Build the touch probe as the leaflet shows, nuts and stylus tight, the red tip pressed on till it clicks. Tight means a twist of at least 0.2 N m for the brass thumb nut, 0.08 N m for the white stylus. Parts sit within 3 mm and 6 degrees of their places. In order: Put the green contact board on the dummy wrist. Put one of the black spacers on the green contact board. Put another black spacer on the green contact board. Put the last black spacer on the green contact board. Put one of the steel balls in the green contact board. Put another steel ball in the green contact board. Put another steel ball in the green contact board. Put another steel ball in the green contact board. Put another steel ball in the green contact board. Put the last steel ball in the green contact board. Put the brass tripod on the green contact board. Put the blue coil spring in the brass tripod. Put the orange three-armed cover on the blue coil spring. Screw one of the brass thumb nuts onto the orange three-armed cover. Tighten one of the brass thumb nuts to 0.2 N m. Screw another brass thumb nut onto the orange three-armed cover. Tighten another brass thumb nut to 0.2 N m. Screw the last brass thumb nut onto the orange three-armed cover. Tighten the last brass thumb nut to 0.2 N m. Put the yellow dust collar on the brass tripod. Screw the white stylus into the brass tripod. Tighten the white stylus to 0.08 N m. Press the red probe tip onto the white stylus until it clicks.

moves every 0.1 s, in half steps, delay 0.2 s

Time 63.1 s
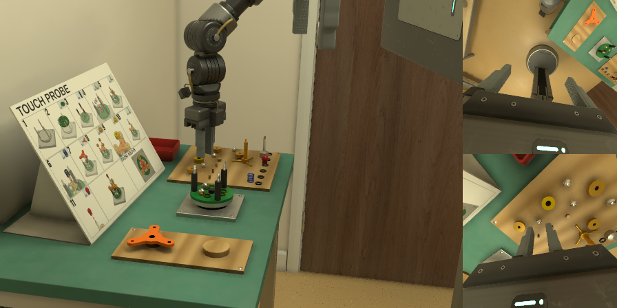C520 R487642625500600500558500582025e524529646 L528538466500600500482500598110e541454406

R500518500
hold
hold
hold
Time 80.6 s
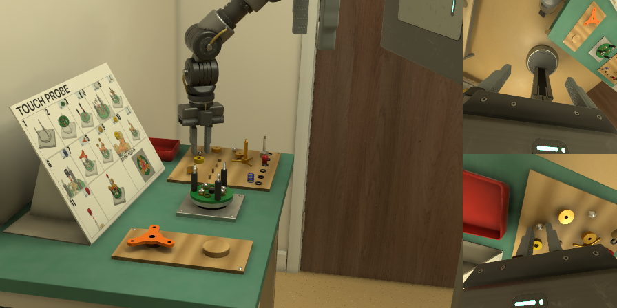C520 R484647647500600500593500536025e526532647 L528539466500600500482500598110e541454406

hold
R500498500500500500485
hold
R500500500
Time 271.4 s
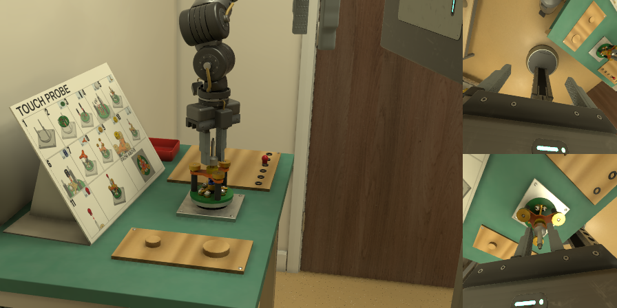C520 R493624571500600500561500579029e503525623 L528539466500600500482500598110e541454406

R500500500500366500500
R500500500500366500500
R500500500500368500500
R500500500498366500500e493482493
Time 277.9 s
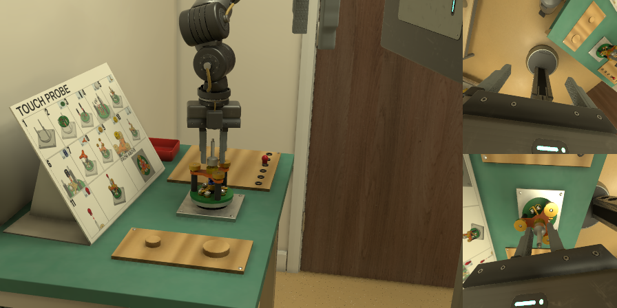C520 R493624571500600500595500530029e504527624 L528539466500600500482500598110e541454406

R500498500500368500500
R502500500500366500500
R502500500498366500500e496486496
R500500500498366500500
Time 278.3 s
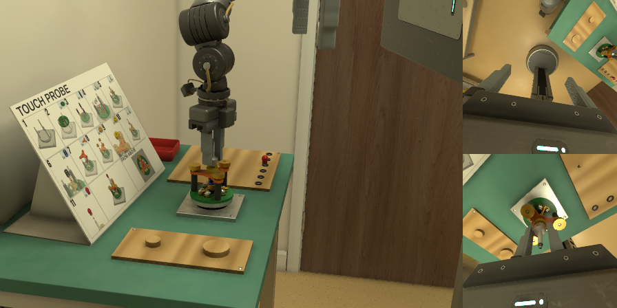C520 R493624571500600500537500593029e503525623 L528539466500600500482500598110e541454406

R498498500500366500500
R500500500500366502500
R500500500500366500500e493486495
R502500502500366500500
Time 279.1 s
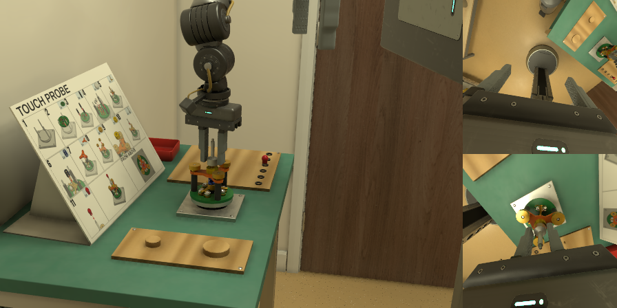C520 R493624571500600500402500518029e500519620 L528538466500600500482500598110e541454406

R500500500500400500500
R502500500500434500487
R502498500500468500500
hold
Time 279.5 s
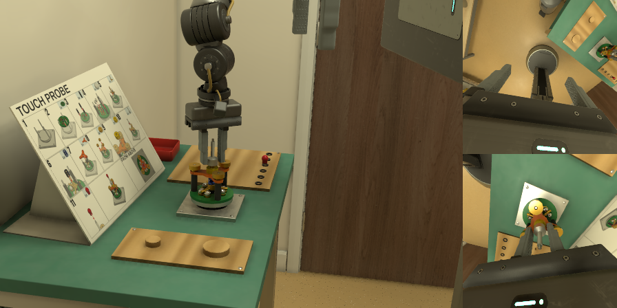C520 R493624571500600501412500452029e500517619 L528539466500600500482500598110e541454406

hold
R500500500500506500500
R500500500500528500500
R500500500500556500500e500502498
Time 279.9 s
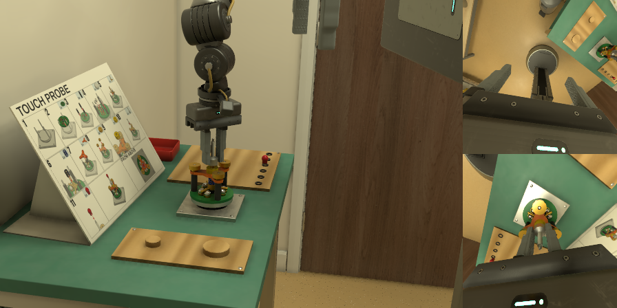C520 R493624571500600500414500448023e500517619 L528539466500600500482500598110e541454406

R500500500500590500490
R500500500500616500500
R500500500500630500500
R500500500500634500500e505510508
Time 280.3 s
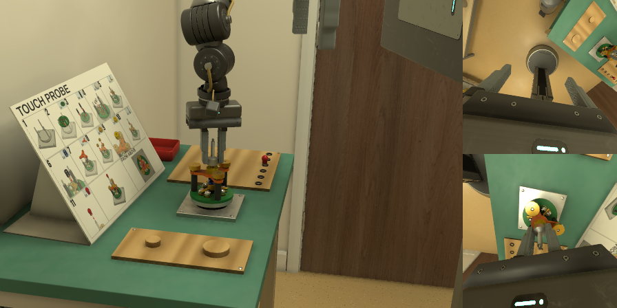C520 R493624571500600500400500498023e500519620 L528539466500600500482500598110e541454406

R502500500500634500500
R502500500500634500500
R502500500500634500500
R502500500500636498500
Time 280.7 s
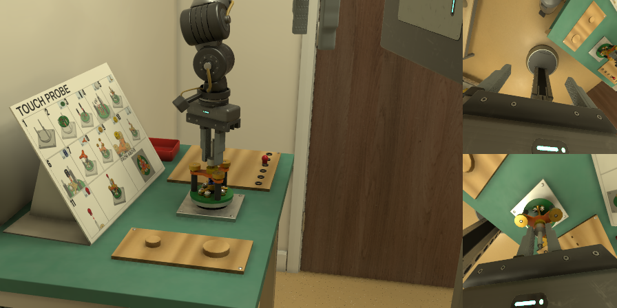C520 R493624571500600500435500576023e502521621 L528539466500600500482500598110e541454406

R502500500500636498500e504510504
R500500500500634498500
R500500500500634500500
R502500498500634500500
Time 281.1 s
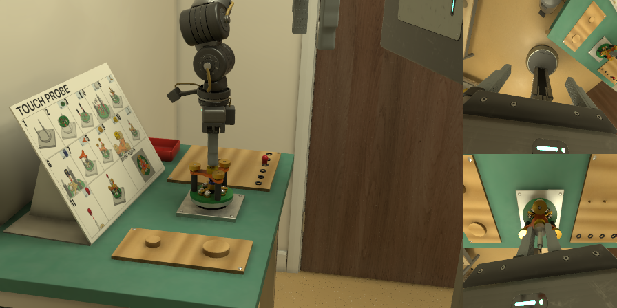C520 R493624571500600500518500598023e503524623 L528538466500600500482500598110e541454406

R502500498500634500500
R500500500500634500500e504512504
R500500500498634500500
R500500500500634500500
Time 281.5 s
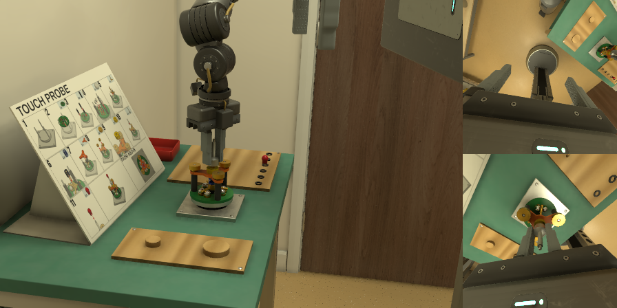C520 R493624571500600500588500548023e504527624 L528539466500600500482500598110e541454406

R500500500500636500500e504510502
R500500500500636498500
R500500500500634500500
R500502500500634500500
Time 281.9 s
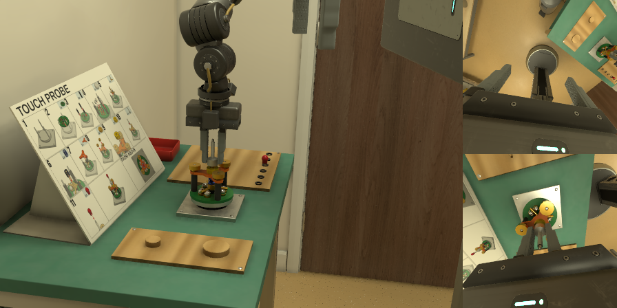C520 R493624571500600500593500463023e505529625 L528538466500600500482500598110e541454406

R500500500500632500500e502508500
R500500500500628500500
R500500500500600500500
R500500500500564500500
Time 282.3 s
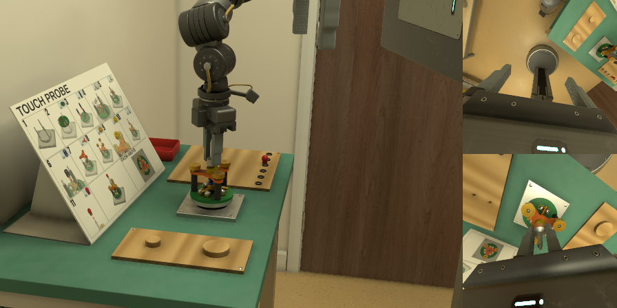C520 R493624571500600500531500405023e506531625 L528539466500600500482500598110e541454406

R500500500500532500500
hold
hold
hold
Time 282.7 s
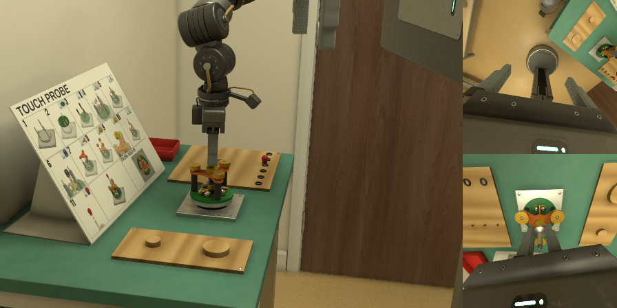C520 R493624571500600500501500400023e506532625 L528539466500600500482500598110e541454406

R500500500500500500510
R500500500500500500507
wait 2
R502500500500486500500
R502500500500460500500
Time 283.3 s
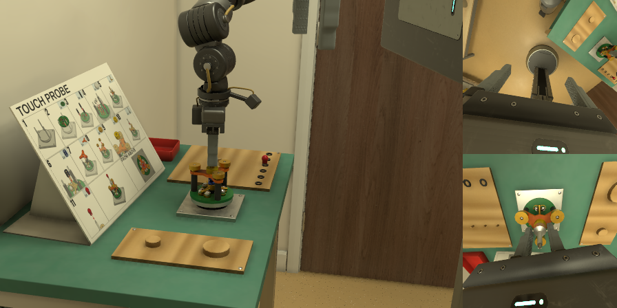C520 R493624571500600500501500400030e506532625 L528539466500600500482500598110e541454406

R500500500500426500500
R500500500500396500500e496488498
R500500498500378500500
R500498498500370500500
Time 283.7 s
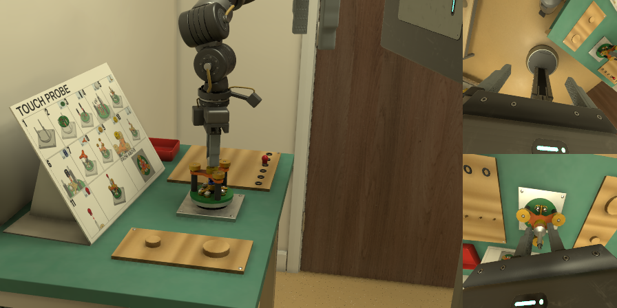C520 R493624571500600500533501406030e506531625 L528539466500600500482500598110e541454406

R500500500500368500500e494484497
R500500500500368500500
R500498500500368500500
R502498500500370500500
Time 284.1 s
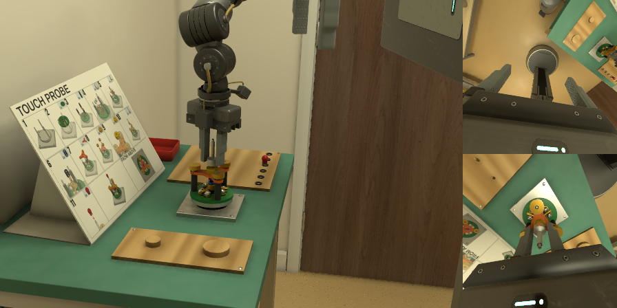C520 R493624571499600500593500463030e505528624 L528539466500600500482500598110e541454406

R500498500500368500500
R500500500500368500500e493486495
R500500500500368500500
R500500500500370500500
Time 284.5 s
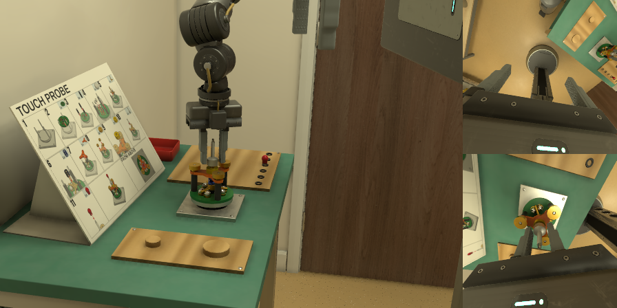C520 R493624571500600500588500547030e504526624 L528539466500600500482500598110e541454406

R500500500500370500500
R500500500500368500500e493484495
R502500500500368500500
R500498500500368500500
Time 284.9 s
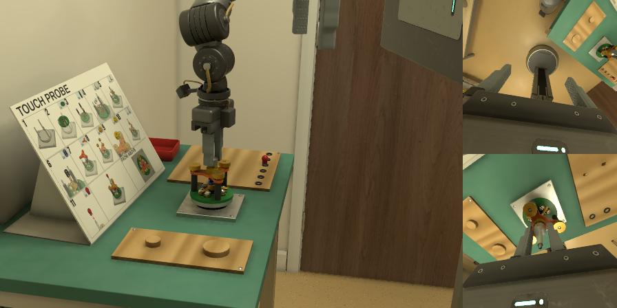C520 R493624571500600500522500598030e503524623 L528539466500600500482500598110e541454406

R500500500500370500500
R500498500498370500500e493482493
R500500500498368500500
R500500500500368500500
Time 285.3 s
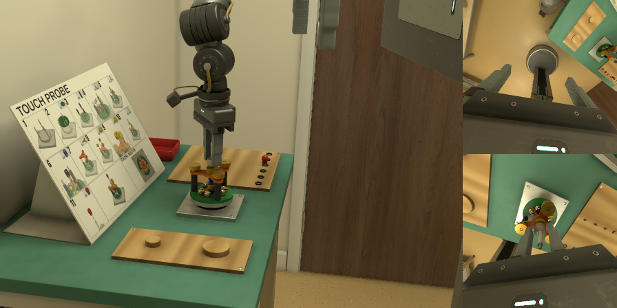C520 R493624571500600500440500580030e502521621 L528539466500600500482500598110e541454406

R500500500500386500500
R502500500500418500500
R500500500500454500486
R500500500500480500500
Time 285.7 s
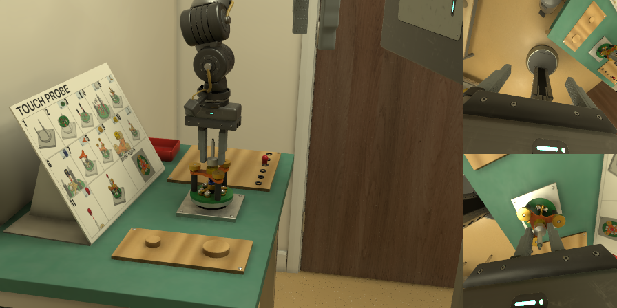C520 R493624571500600500401500512030e501519620 L528539466500600500482500598110e541454406

hold
hold
hold
hold
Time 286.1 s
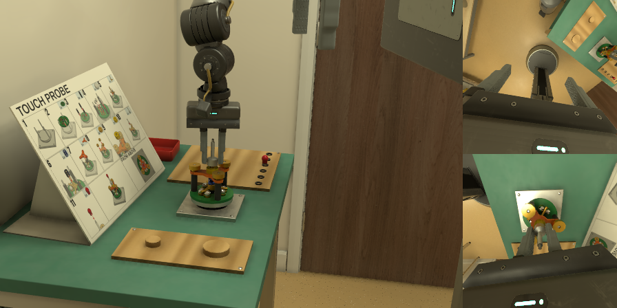C520 R493624571500600500400500498023e501519620 L528539466500600500482500598110e541454406

hold
R502498500500500500490
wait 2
R500500500
hold
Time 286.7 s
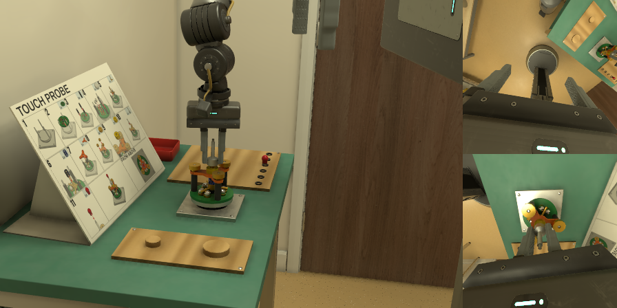C520 R493624571500600500400500498023e501519620 L528539466500600500482500598110e541454406

hold
hold
R500500500500524500500
R500500500500550500500e500500500
